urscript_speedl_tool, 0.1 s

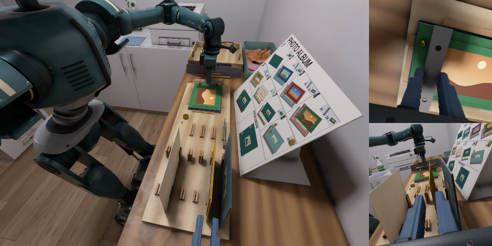R 34 342 82, 20 0 98, 98 0 -20, 16. L 102 399 671, 0 100 0, -19 0 -98, 21. Base. Camera 1316, -1 71 71, 100 2 0

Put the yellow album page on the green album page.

speedl(in_tool([-0.075, 0.007, 0.052, 0.00, 0.00, 0.00]), a=5) # right
rq_move(218) # right
speedl(in_tool([-0.006, -0.046, 0.014, 0.00, 0.00, 0.00]), a=5) # left
rq_move(232) # left
set_base([0.000, 0.000, 0.00])
